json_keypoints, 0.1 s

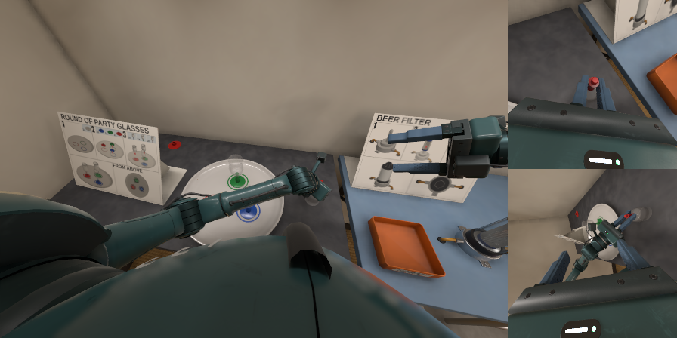R 436 -227 341, 28 80 -54, 5 -57 -82, 88. L 502 -131 100, 55 -45 -70, -64 -77 0, 17. Base. Camera 105 18 599, 64 15 -76, 23 -97 0
{"right": {"points": [402.6, -323.1, 405.2, 433.2, -196.7, 385.2, 438.3, -258.2, 296.4]}, "left": {"points": [436.6, -76.4, 185.0, 490.4, -144.9, 100.5, 514.0, -116.6, 100.5]}, "base": [0.0, 0.0, 0.000]}

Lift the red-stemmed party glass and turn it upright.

{"left": {"points": [436.5, -76.3, 185.1, 495.6, -138.5, 100.6, 508.6, -122.8, 100.6]}, "base": [-0.1, 0.0, 0.000]}
